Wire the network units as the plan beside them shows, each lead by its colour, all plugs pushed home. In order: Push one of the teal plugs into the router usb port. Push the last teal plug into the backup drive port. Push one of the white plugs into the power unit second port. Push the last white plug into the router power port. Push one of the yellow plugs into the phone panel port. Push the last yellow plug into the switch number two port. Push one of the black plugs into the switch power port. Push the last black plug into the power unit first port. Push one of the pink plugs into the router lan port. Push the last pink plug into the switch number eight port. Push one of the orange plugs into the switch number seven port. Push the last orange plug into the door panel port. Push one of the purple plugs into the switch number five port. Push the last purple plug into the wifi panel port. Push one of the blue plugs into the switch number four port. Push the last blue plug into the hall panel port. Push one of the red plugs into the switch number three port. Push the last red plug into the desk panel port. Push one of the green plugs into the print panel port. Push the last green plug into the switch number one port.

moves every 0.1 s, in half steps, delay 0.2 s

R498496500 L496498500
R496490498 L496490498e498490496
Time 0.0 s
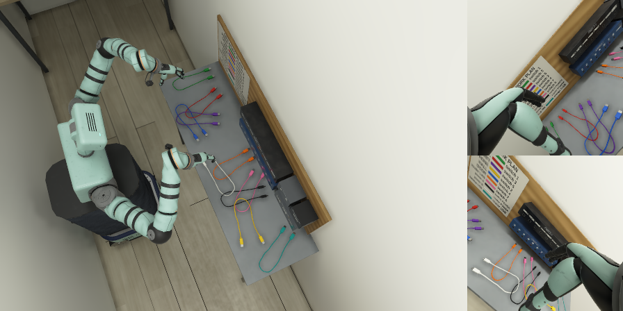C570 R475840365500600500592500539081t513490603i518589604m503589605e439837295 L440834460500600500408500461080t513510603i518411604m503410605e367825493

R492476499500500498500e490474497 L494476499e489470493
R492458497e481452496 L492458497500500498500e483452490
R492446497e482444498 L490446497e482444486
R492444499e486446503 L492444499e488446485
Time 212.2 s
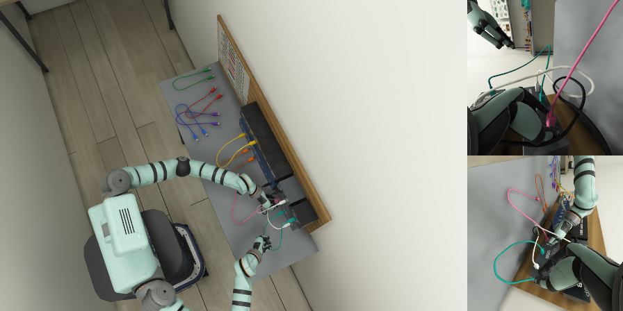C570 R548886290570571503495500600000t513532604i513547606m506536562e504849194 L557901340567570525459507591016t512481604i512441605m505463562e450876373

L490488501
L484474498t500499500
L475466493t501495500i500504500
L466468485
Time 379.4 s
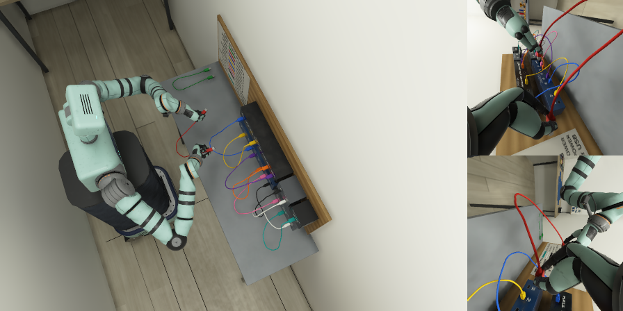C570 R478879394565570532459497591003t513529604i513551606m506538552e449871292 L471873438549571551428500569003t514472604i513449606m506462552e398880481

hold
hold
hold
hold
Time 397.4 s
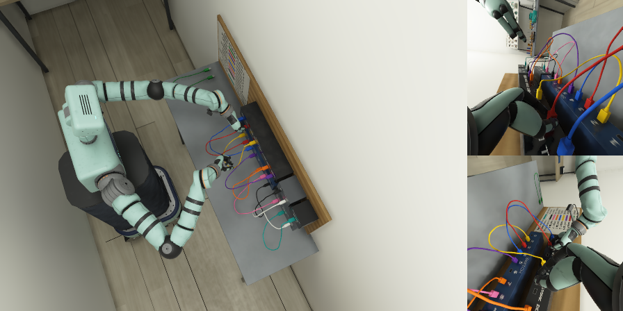C570 R505860370570571504495499600000t513532605i514547605m505536563e449848283 L520870420556580521460504592001t519469603i514449605m506462552e420848455

L522502516
L520504514
L515504511
L507504507
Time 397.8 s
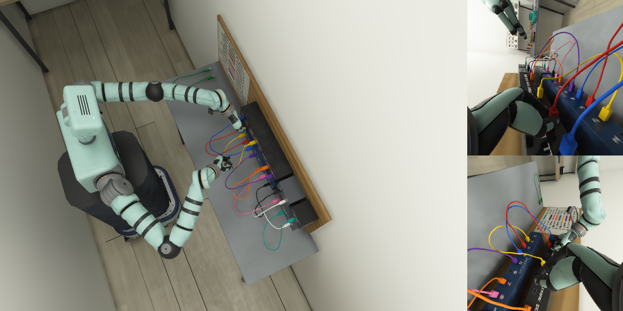C570 R505859370571571504495499600000t513532605i514547605m505536563e449848283 L521869421556581520461504592001t523470603i514450605m506462552e421846452

L498506504
L496504504
hold
L501502506
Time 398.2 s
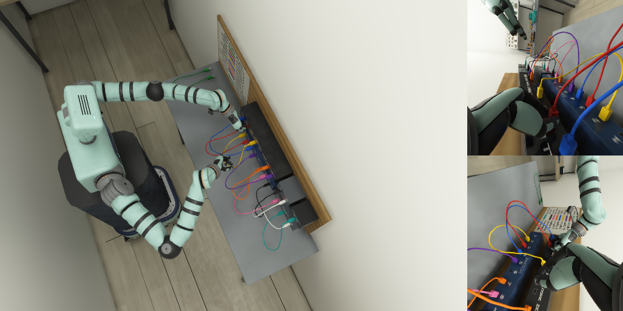C570 R506860370570571504495499600000t513532605i514547605m505536563e449848283 L521870421556580521461504592001t521470603i513450605m506462552e421848455

hold
hold
hold
L501502506501500494500t498468482i508534479
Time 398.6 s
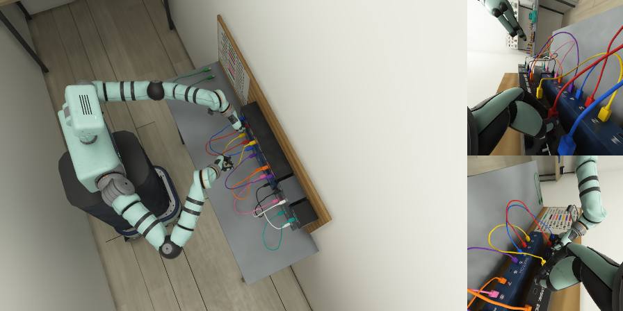C570 R506860370570571504495499600000t513532605i514547605m505536563e449848283 L521870421556580521460504592001t521470603i513450605m506462552e420848455

L501502506503500490500t498467481i508535478
L501502506505500487500
L503502506505500487500
L503502506505500487500
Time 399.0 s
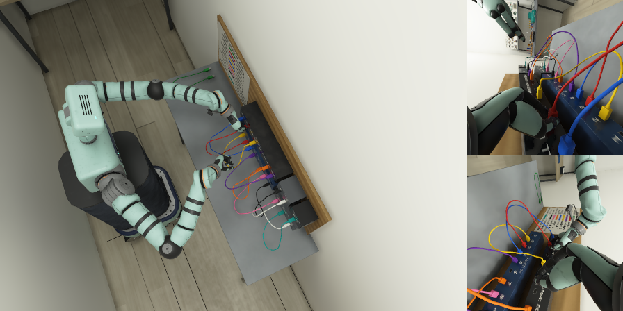C570 R506860370570571504495499600000t513532605i514547605m505536563e449848283 L520870421561576522461504592001t521469603i513450605m506462552e420851457

L505500508503498488500
L509500509501498492500
L515500512501500494500
L520502516
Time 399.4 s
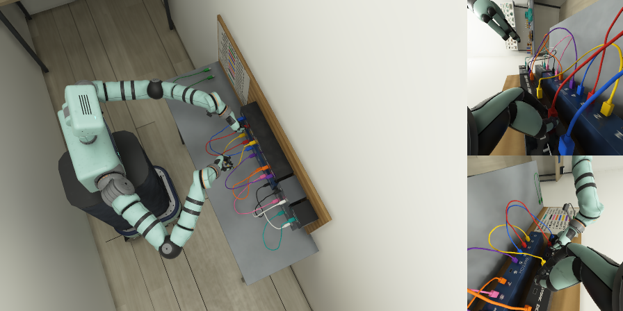C570 R506860370570571504495499600000t513532605i514547605m505536563e449848283 L520870421566571524462504592001t522469603i513450605m506462552e419854459

L524504518
hold
hold
L507504511
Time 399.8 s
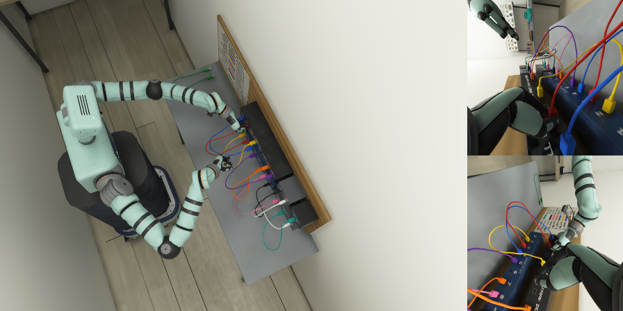C570 R505859370571571504495499600000t513532605i514547605m505536563e449848283 L522869421567570524463504593001t523469603i514450605m506462552e419853458

L501504506
L501502506
hold
hold
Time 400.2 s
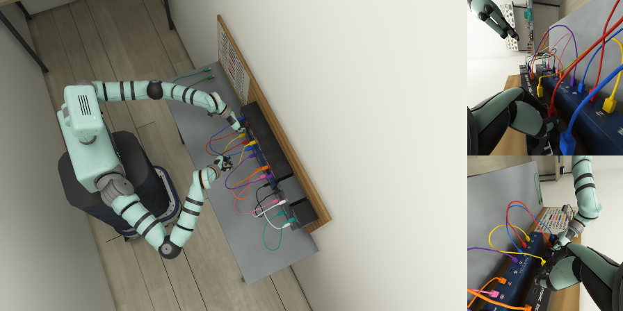C570 R506860370570571504495499600000t513532605i514547605m505536563e449848283 L521870421567570524462504593001t522469603i513450605m506462552e419854459

hold
hold
hold
Lt498482493i504520492
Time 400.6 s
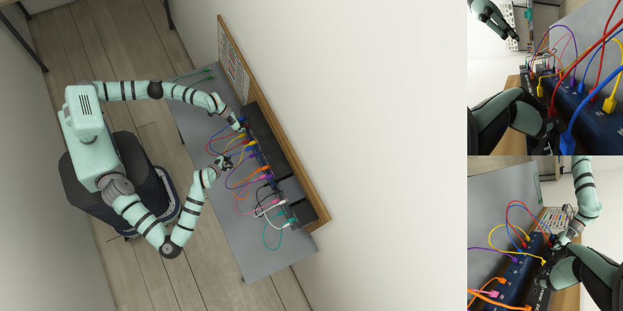C570 R506860370570571504495499600000t513532605i514547605m505536563e449848283 L521870421567570524462504592001t522469603i513450605m506462552e419854459

Lt500499500i500501500
Lt500501500i500499500
Lt500501500i500499500
Lt499502500i500499500
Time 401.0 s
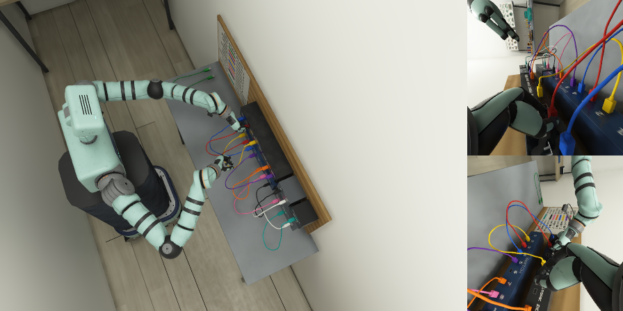C570 R506860370570571504495499600000t513532605i514547605m505536563e449848283 L522870421567570524462505592003t522471603i513448606m506462552e419854459

Lt499502500i499498500
Lt496507500i500493499m500501504
Lt492508501i499492500m500501503
L498500504t492506501i499491500m499501506
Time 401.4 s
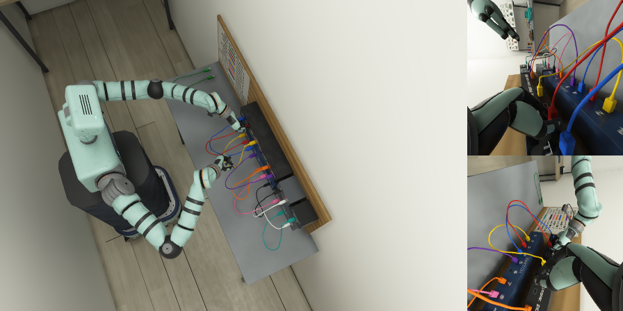C570 R506860370570571504495499600000t513532605i514547605m505536563e449848283 L522870422567570524462505592006t522473603i513448605m506462552e419854460

Lt495502501i499492501m499500505
Lt496500500i499493501m500500505
Li499497501m500500505
Lt497496499i500502500m500500503
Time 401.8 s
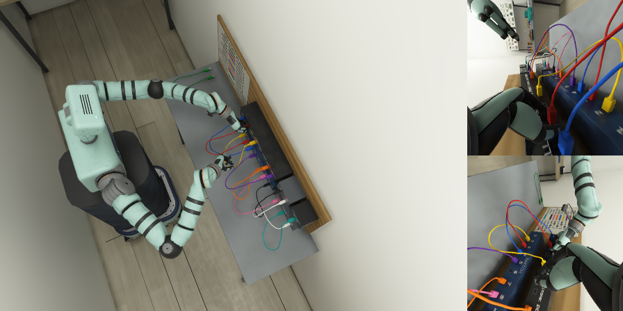C570 R506860370570571504495499600000t513532605i514547605m505536563e448848283 L522870422567570524462505592014t516479604i513441605m505463559e419854460

L500498502t498489498i501510498m500500499
Lt499482495i502517495
Lt499482495i502518495m500500497
Lt499488496i501509497m500500497
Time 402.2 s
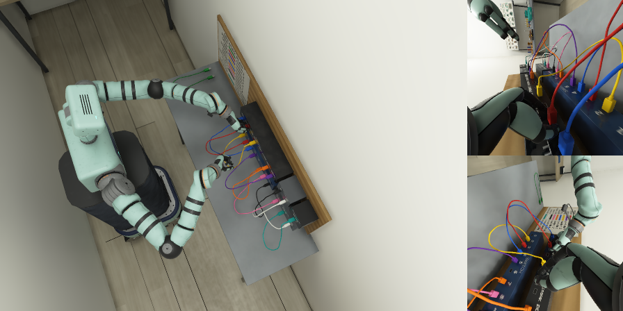C570 R506860370570571504495499600000t513532605i514547605m505536563e448848283 L522870422567570524462505592004t516472603i514447604m505463560e419854460

Lt498496499i500501500
Lt497505501i499493502m500500497
L494490501
L486474497m500500501e499488512
L465462490t499491498i501509498
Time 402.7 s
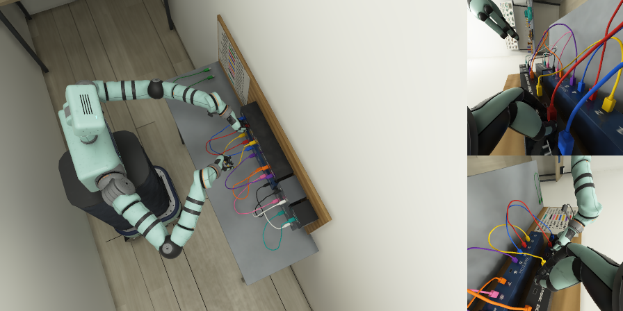C570 R506860370570571504495499600000t513532605i514547605m505536563e448848283 L522870422567570524462505592005t515472603i513446604m505463557e419854460

L437460476t502476491i504524491
L418466484t504465482i506534482m500500499
L408474507t499504502i498496502m500500505
L414488539t499507504i497494504
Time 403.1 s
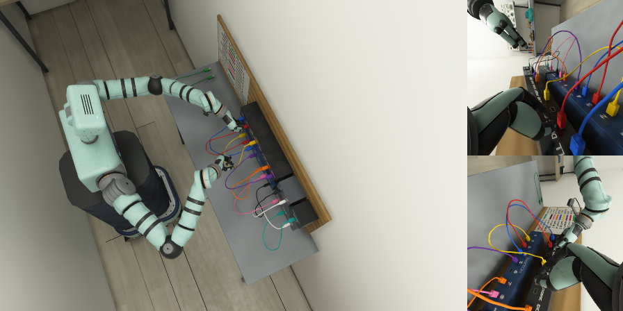C570 R506860370570571504494499600000t513532605i514547605m505536563e448848283 L510862418568569525462505592000t513462600i516455602m505463558e416855469

L431504571t501507504m500500504
L447518590i500501501
L459530593t501492497i501510496
L471542591500500502500t503478490i504523489m500500497
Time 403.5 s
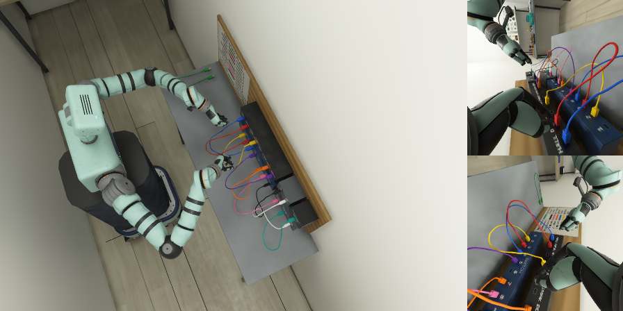C570 R506860370570571504494499600000t513532605i514547605m505536563e448848283 L496862429568569524462505592000t512468604i513449606m505464562e406860485

L481554590502498504500t500498499i500502499m499500500
L489560588t500502501i500498501m500500501
L492562583t500509502i499492502
L492562583t500514502i499488502
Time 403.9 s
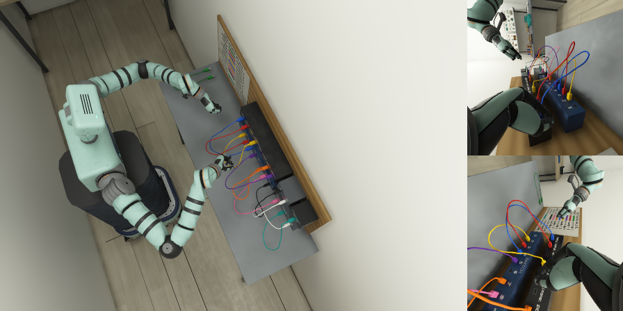C570 R506860370570571504495499600000t513532605i514547605m505536563e448848282 L491872449567570525461504592000t513464603i514455604m505464561e394867495

L491560585502498502500t500514501i499487501
L491558585t500510500
L495560585502498502500
L496562583
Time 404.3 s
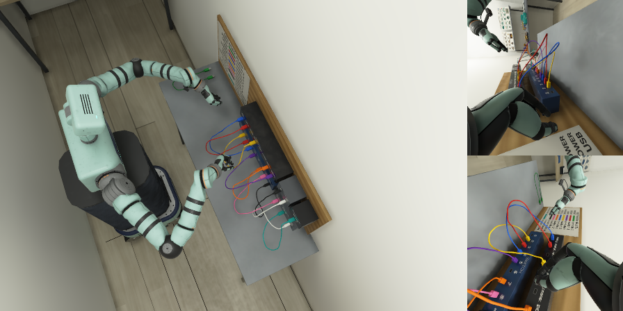C570 R506860371570571504495499600000t513532605i514547605m505536563e448848283 L490887467566571526461503592011t513477605i513443606m505463563e385872500

L494560581
L493552571502498500500
L494540557
L494526537
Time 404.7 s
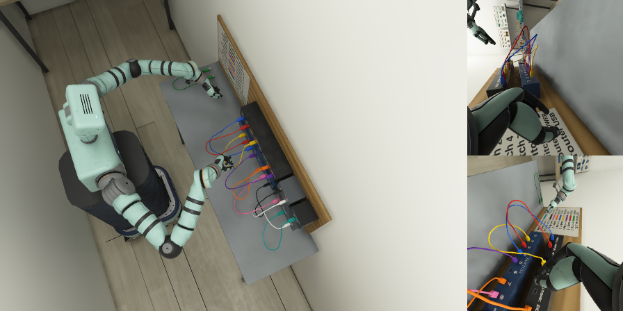C570 R506860371570571504495500600000t513532605i514547605m505536563e448848283 L490900485565571527460502592016t513480604i513440605m505463563e381876500

L495508515
L498498502
hold
hold
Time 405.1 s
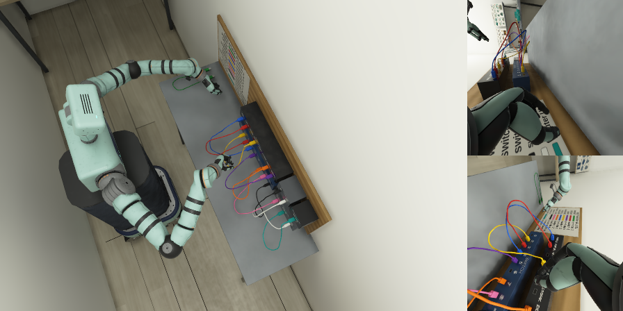C570 R506860371570571504495500600000t513532605i514547605m505536563e448848283 L489905492565571528459501591016t513480604i513440605m505463563e381877500

hold
hold
L500498498
hold
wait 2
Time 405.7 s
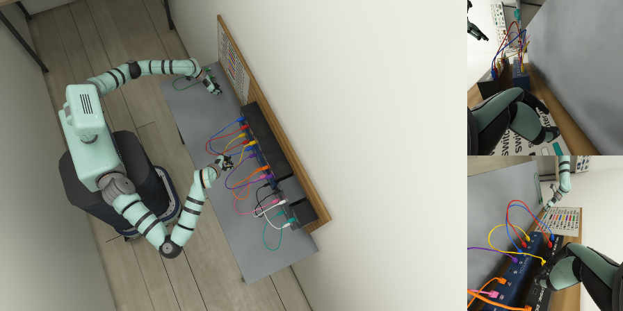C570 R506860371570571504495500600000t513532605i514547605m505536563e448848283 L490906492565571528459501591016t513480604i513440605m505463563e381877500

B500502500
B500510500
B500521500
R493494511498502498500 L493498509500500500500 B500531500
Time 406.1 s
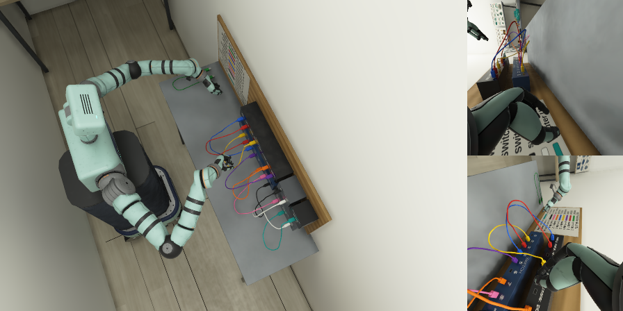C570 R506860371570571504495499600000t513532605i514547605m505536563e448848284 L489905492565571528459501591016t513480604i513440605m505463563e380877502

B500540501
R493494509 B500549501
B500556501
B500561501
